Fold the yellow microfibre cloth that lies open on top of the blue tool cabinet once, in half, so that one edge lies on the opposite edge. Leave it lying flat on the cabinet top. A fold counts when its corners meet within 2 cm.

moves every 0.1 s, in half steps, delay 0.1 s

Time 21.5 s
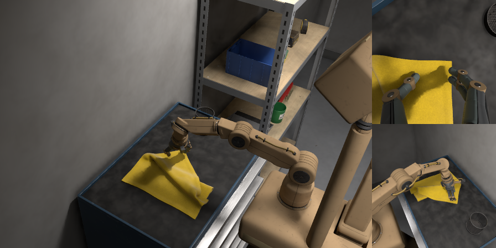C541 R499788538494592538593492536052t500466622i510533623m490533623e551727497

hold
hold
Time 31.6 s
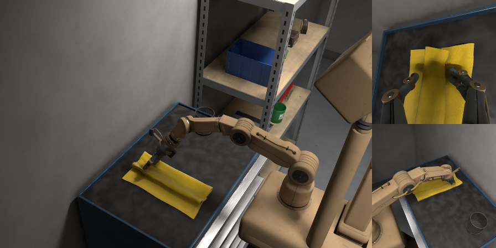C541 R472785517441580491537537585054t500465623i510534624m490534623e553726501

R462498440495498512500
R464496439496498514500
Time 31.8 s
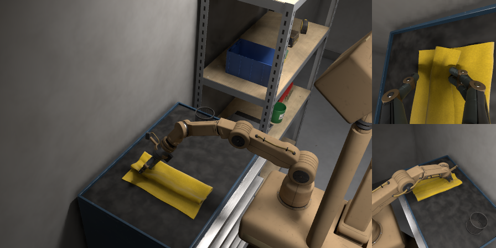C541 R468785511438578489536540584054t500465623i510534624m490534623e552727499

R464496439495498515500
R462496440493496517500
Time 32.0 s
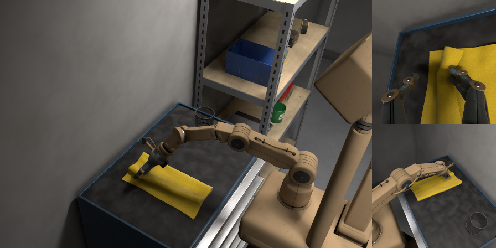C541 R465785505435575488533542584054t500465623i510534624m490534623e551728495

R464498441493496519500
R472494445493496519500
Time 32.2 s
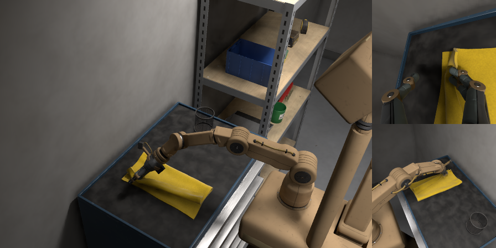C541 R460784497430570485529547583054t500465623i510534624m490534623e549729493

R512480465
R555468486498500504500
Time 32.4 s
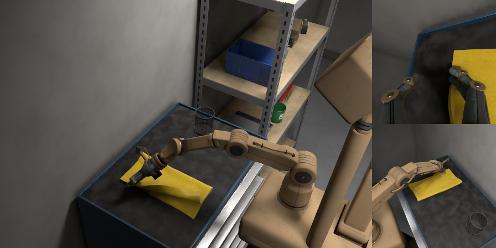C541 R457783491426565483525550583054t500465623i510534624m490534623e548729490

R582462496499500496500
R595464495498500486500
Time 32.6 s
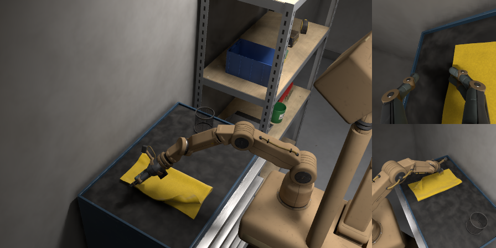C541 R465779490425564483525551583054t500465623i510534624m490534623e552720489

R592470492497498476500
R584478492496498469500
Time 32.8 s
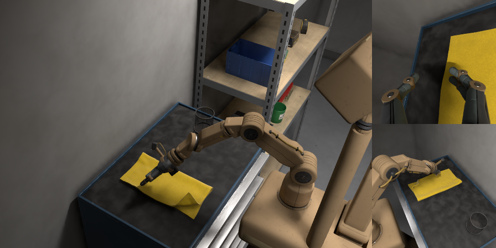C541 R475775489429568483528550582054t500465623i510534624m490534623e557710488

R575484494496498463500
R568490495495500461500
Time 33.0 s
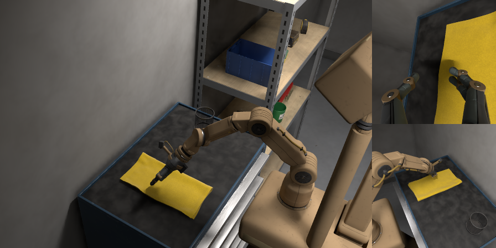C541 R483773488438576481533547582054t500465623i510534624m490534623e562704487

R564494499496500460500
R561498499498500462500
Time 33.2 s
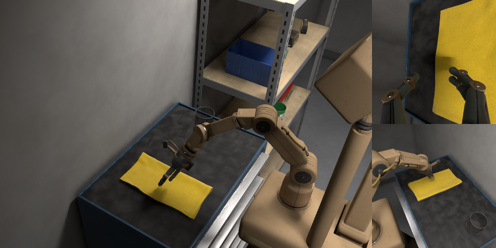C541 R491772487449583480539544581054t500465623i510534624m490534623e565701487

R559504500498500462500
R559510503498500462500
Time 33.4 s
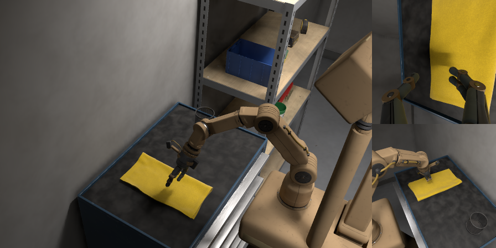C541 R497772486460589479545539581054t500465623i510534624m490534623e567699486

R558526507498500464500
R558548510496500469500
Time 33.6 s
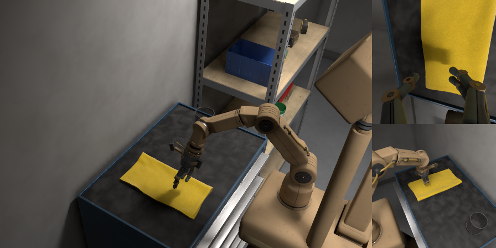C541 R504774486472594478549533580054t500465623i510534624m490534623e567699486

R546558515498500477500
R526556517
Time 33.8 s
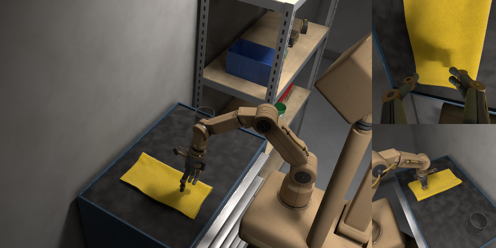C541 R510780487482596477553529580054t500465623i510534624m490534623e566700487

R508540509500500497500
R497518497
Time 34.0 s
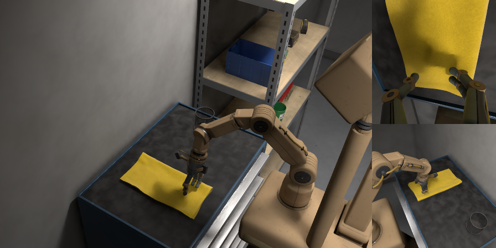C541 R512786489484596477553528580054t500465623i510534624m490534623e564702489

R486502478
R473498457
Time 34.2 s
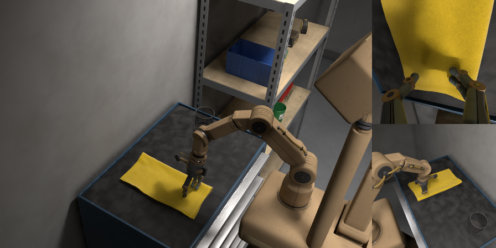C541 R511787487485596477553528580054t500465623i510534624m490534623e563703489

R463498447
R462500446
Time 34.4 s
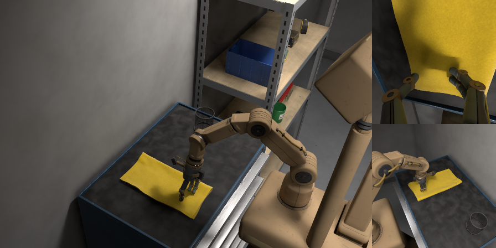C541 R507787482485596477553527580054t500465623i510534624m490534623e561704486

R463498447
R465498446
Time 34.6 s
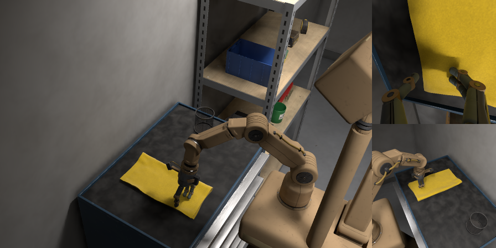C541 R503787476485596478553527580054t500465623i510534624m490534623e559706484

R462498446
R463498447
